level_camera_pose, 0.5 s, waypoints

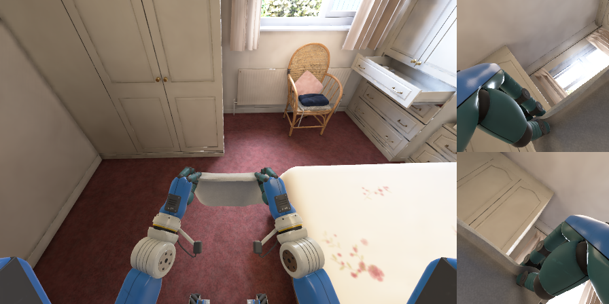R 91 422 330, -24 37 90, -10 -93 36, 0, tips 16 34 124, 22 46 124, 4 44 125. L -95 422 330, 24 37 90, -10 93 -36, 0, tips 16 -33 124, 22 -47 125, 4 -45 124. Base. Head 0 45. Camera 1501, 0 70 71, 100 0 0
R523606332476537590490407536000t500500500i500500500m500500500 L476606332524537590490593464000t500500500i500500500m500500500 B500500500 E500500

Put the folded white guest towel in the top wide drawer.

R523606334476537590491407536000t503528488i497482491m502492495 L476606333525537589490593464000t501487496i497510496m500503498 B596504511
